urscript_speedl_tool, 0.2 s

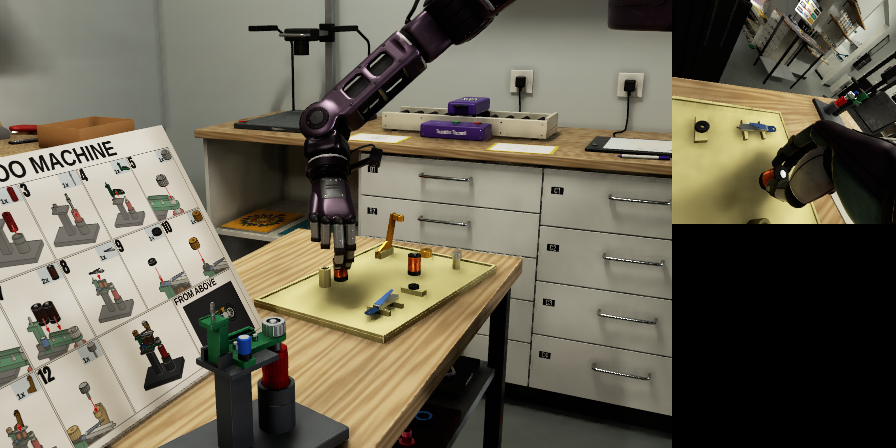R 6 338 1025, 0 100 0, 12 0 -99, 13, tips 13 25 104, 20 50 105, 5 52 105, -8 35 50, -18 34 45. Base. Camera 402, 0 27 96, 100 0 0

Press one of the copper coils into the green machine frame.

speedl(in_tool([-0.074, 0.188, -0.079, 0.01, -0.02, -0.11]), a=5)
rq_move(255)
set_thumb([0.000, 0.000, 0.000])
set_index([0.000, 0.000, 0.000])
set_middle([0.000, 0.000, 0.000])
set_ring([0.000, 0.000, 0.000])
set_little([0.000, 0.000, 0.000])
set_base([0.000, 0.000, 0.00])
